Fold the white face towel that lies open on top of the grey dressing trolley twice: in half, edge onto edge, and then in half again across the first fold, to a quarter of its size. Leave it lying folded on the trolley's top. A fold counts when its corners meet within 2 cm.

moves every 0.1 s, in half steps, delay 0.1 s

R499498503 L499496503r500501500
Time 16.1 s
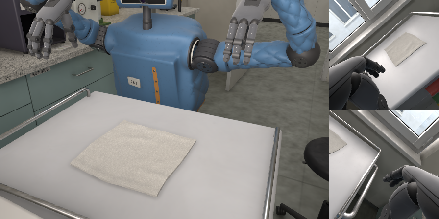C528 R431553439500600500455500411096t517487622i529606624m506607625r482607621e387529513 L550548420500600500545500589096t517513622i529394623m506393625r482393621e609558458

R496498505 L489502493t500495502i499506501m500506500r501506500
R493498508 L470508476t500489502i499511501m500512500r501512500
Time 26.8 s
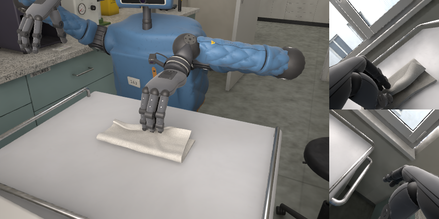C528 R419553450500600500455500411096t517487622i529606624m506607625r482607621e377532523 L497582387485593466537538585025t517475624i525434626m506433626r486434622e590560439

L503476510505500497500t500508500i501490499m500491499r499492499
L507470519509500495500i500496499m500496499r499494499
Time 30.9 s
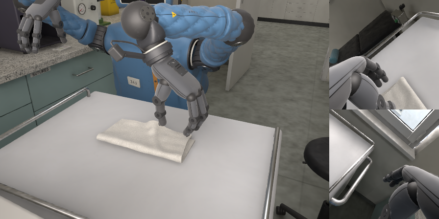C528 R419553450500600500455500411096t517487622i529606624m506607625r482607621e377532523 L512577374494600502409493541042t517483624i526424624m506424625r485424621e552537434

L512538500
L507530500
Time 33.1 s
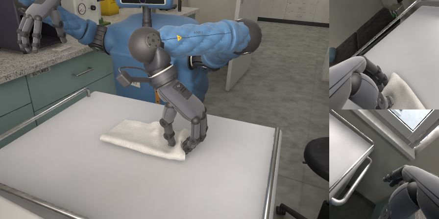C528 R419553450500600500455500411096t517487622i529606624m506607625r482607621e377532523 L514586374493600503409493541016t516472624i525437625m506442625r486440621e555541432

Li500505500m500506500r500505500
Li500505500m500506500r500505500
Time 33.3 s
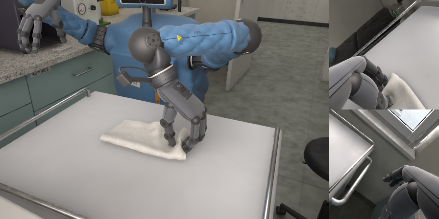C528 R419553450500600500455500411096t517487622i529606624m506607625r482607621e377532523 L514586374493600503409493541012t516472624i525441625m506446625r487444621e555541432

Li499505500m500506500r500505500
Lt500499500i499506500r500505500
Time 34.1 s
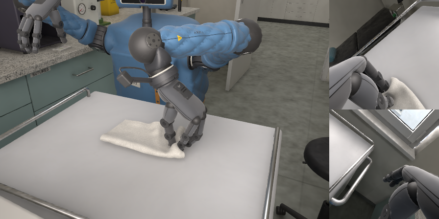C528 R419553450500600500455500411096t517487622i529606624m506607625r482607621e377532523 L514586374493600503409493541004t516472624i524451624m506452625r487453621e555541432

Lt502483496i500506498
hold
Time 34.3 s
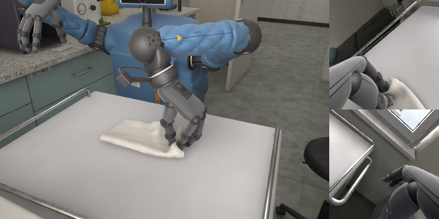C528 R419553450500600500455500411096t517487622i529606624m506607625r482607621e377532523 L514586374493600503409493541002t516471624i524452624m506452625r487453621e555541432

hold
Lt502483495
L502500503i499507497
L499480505498502492500
L491454508495504487500e468476509
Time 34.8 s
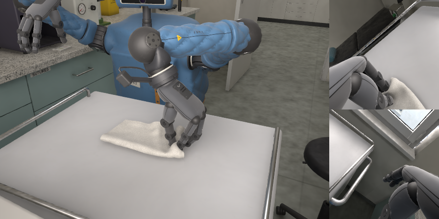C528 R419553450500600500455500411096t517487622i529606624m506607625r482607621e377532523 L514586374493600503409493541002t516471624i524452624m506452625r487453621e555541432

L474436515490504483500
L457432522489504476500
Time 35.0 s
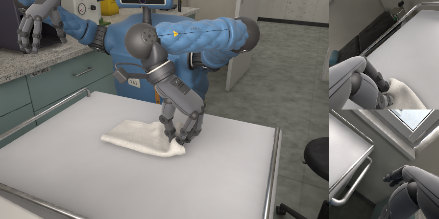C528 R419553450500600500455500411096t517487622i529606624m506607625r482607621e377532523 L513580374500600500409499542002t516470624i523453624m506452625r487453621e551536434

L446446527488504475500e419466519
L440464528488504475500e415468524
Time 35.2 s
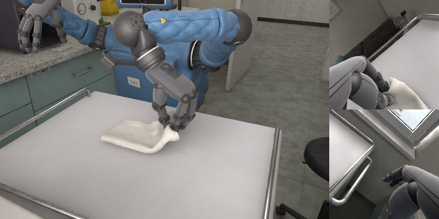C528 R419553450500600500455500411096t517487622i529606624m506607625r482607621e377532523 L508574377509600496411510544001t516470624i524453624m506452625r487453621e543532436

L439482531489506476500e420484518
L439502531490506478500e427496517
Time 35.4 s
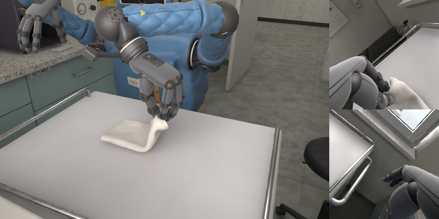C528 R419553450500600500455500411096t517487622i529606624m506607625r482607621e377532523 L501570379518598491413520544001t516470624i524453624m506452625r487453621e535530439

L444522528491504484500e433506511
L451528524493504488500e443514505
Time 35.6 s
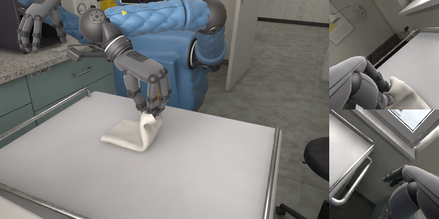C528 R419553450500600500455500411096t517487622i529606624m506607625r482607621e377532523 L497571382524596488415526545001t516470624i524452624m506452625r487453621e531529440

L472520516e465514499
L492506507
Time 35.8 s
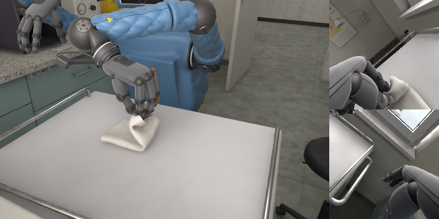C528 R419553450500600500455500411096t517487622i529606624m506607625r482607621e377532523 L490575384529595485417533546001t516470624i524452624m506452625r487453621e524530441

hold
hold
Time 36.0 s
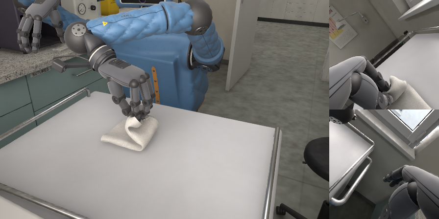C528 R419553450500600500455500411096t517487622i529606624m506607625r482607621e377532523 L490575385529595485417533546001t516470624i524452624m506452625r487453621e524530441

hold
hold
L485510502
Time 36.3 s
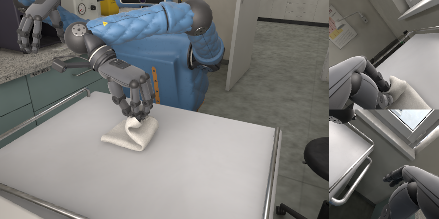C528 R419553450500600500455500411096t517487622i529606624m506607625r482607621e377532523 L490575385529595485417532546001t516470624i524452624m506452625r487453621e524531441

L469520502
L468522505
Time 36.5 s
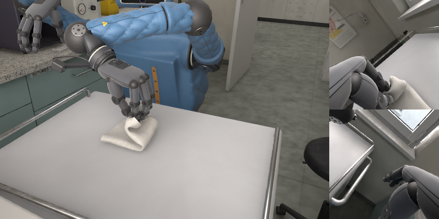C528 R419553450500600500455500411096t517487622i529606624m506607625r482607621e377532523 L489576384528595485417532546001t516470624i524452624m506452625r487453621e523531441

L479514508
L492506507
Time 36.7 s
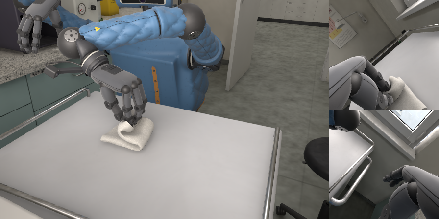C528 R419553450500600500455500411096t517487622i529606624m506607625r482607621e377532523 L484580385529595485417532546001t516470624i524452624m506452625r487453621e518534441

hold
hold
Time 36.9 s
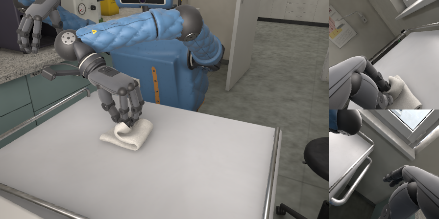C528 R419553450500600500455500411096t517487622i529606624m506607625r482607621e377532523 L483580385529595485417532546001t516470624i524452624m506452625r487453621e518534441

hold
Lt502486497i500503499m500502498r500497500
L501496502t501497499i501491502m500489501r499490501
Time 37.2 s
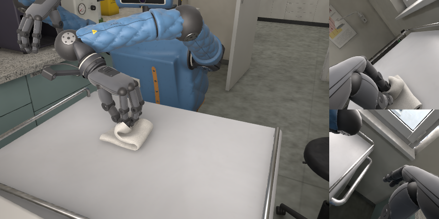C528 R419553450500600500455500411096t517487622i529606624m506607625r482607621e377532523 L483580385529595485417532546001t516470624i524452624m506452625r487452621e518534441

L501494502t500509500i502479502m500475502r498478502
L502492503t500513500i502476501m500477500r498479500
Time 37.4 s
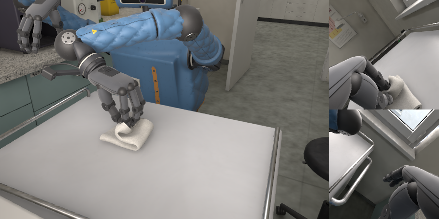C528 R419553450500600500455500411096t517487622i529606624m506607625r482607621e377532523 L483580385529595485417532546012t517470623i524444626m506440626r486442622e518534441

Lt500513500i502481499m500485499r499487499
L500492504i501489498m500493498r499492499
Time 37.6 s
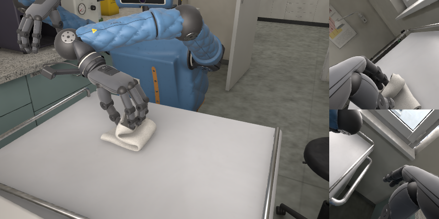C528 R419553450500600500455500411096t517487622i529606624m506607625r482607621e377532523 L483579385529595485417532546032t517478624i525431626m506429626r485431622e518534441

L491490508t500502500r499494500e479502508
L479484512e470500515
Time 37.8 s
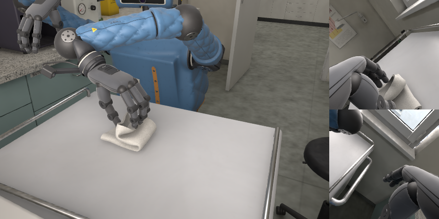C528 R419553450500600500455500411096t517487622i529606624m506607625r482607621e377532523 L483579385528595485417532546041t517482623i526425625m506425625r485427621e518534441

L466474517499500503500e457498522
L456462523502500508500e452496528
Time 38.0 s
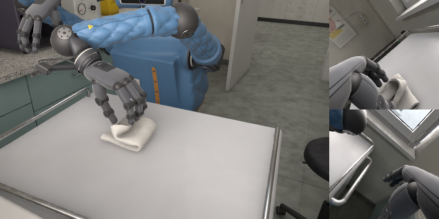C528 R419553450500600500455500411096t517487622i529606624m506607625r482607621e377532523 L480577387528595485417532546042t517482624i526424624m506424625r485424621e515533443

L456448532507500512500e458488536
L464436542510500517500e469478539
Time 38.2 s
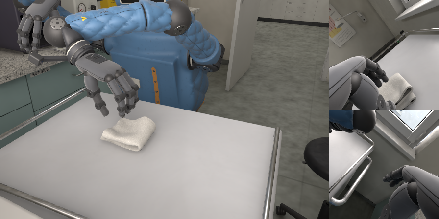C528 R419553450500600500455500411096t517487622i529606624m506607625r482607621e377532523 L473571390524596487416527546042t517482624i526424624m506424625r485424621e509531448

L482430552510500522500e493460539
L499434554509500520500e515456533
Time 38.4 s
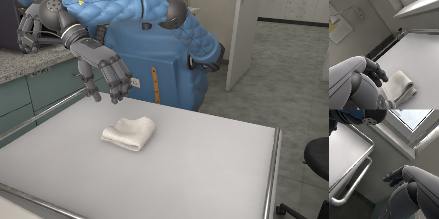C528 R419553450500600500455500411096t517487622i529606624m506607625r482607621e377532523 L470564396516598491414518547042t517482624i526424624m506424625r485424621e509526453

L505456536507500512500e513476518
hold
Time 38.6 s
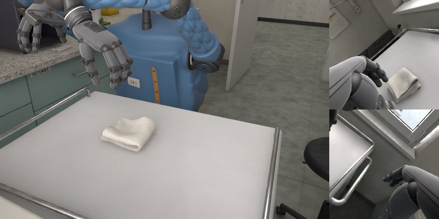C528 R419553450500600500455500411096t517487622i529606624m506607625r482607621e377532523 L470559400511599493413513548042t517482624i526424624m506424625r485424621e510523455

hold
hold
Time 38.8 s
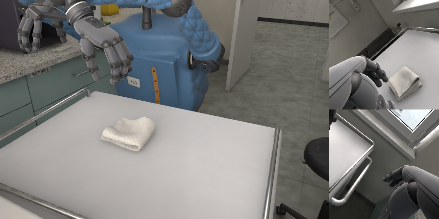C528 R419553450500600500455500411096t517487622i529606624m506607625r482607621e377532523 L470559400511599494413512548042t517482624i526424624m506424625r485424621e511522455

hold
hold
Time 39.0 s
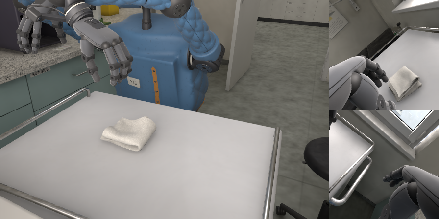C528 R419553450500600500455500411096t517487622i529606624m506607625r482607621e377532523 L470559400511599494413512548042t517482624i526424624m506424625r485424621e511522455

R504496502 L505498504
R505496501 L506498503
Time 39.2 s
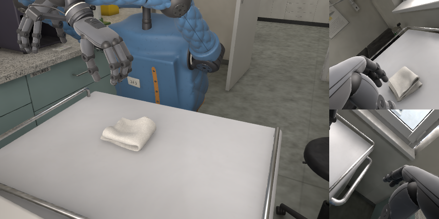C528 R419553450500600500455500411096t517487622i529606624m506607625r482607621e377532523 L470559400511599494413512548042t517482624i526424624m506424625r485424621e511522455

hold
hold
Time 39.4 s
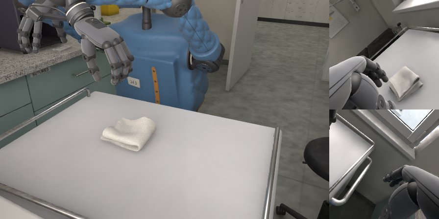C528 R420553450500600500455500411096t517487622i529606624m506607625r482607621e377532523 L471559400511599494413512548042t517482624i526424624m506424625r485424621e511521455

hold
hold
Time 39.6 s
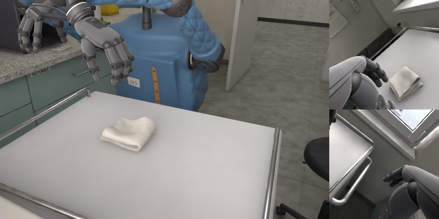C528 R420553450500600500455500411096t517487622i529606624m506607625r482607621e377532523 L471559400511599494413512548042t517482624i526424624m506424625r485424621e511521455

hold
hold
